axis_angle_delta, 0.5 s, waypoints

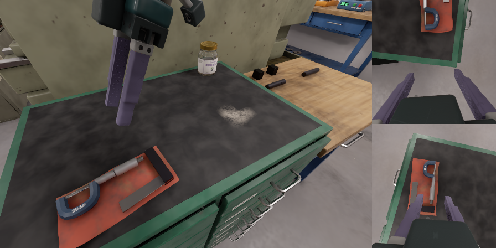R 382 -38 1048, -5 44 -90, 99 13 1, 40. L 320 223 1021, 5 -25 -97, -98 -20 0, 78. Head -28 44. Camera 173 -39 1191, 64 -34 -69, -47 -88 0

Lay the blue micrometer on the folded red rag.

right position: 0.0 -0.2 0.3; rotation: -0.05 0.79 0.61 0.2
left position: 0.0 0.0 0.0; gripper: 8.0
head: 0.0 0.1
